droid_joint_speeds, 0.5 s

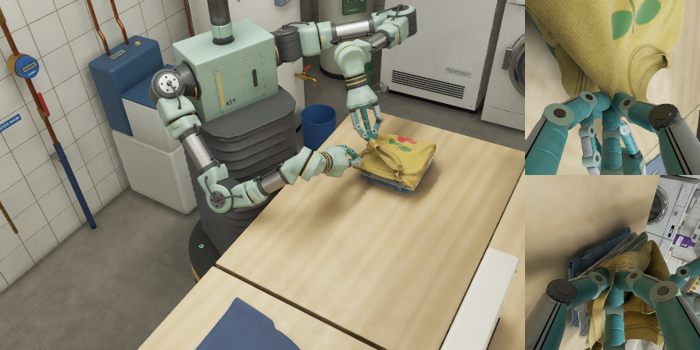R joints 46 1 -41 93 107 -95 6, 435 186 875, -20 85 -49, 19 52 83, 0, tips 0 -7 148, 4 7 147, -7 7 148. L joints 104 63 -94 143 98 -97 -39, 436 248 938, 53 -6 -85, 75 50 43, 1, tips 0 8 148, 8 -6 148, -6 -5 149. Torso joints 269. Base. Camera 1389 -596 1900, -68 33 -65, 51 85 -9

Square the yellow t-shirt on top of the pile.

[0.08, 0.03, -0.06, -0.04, 0.02, 0.08, 0.69, 0.97, 0.000, 0.000, 0.000, 0.000, 0.000, 0.000, 0.000, 0.000, 0.000, 0.00, 0.00, 0.00, 0.00, 0.00, 0.00, 0.00, 0.96, 0.000, 0.000, 0.000, 0.000, 0.000, 0.000, 0.000, 0.000, 0.000, 0.000, 0.000, 0.000, 0.000]
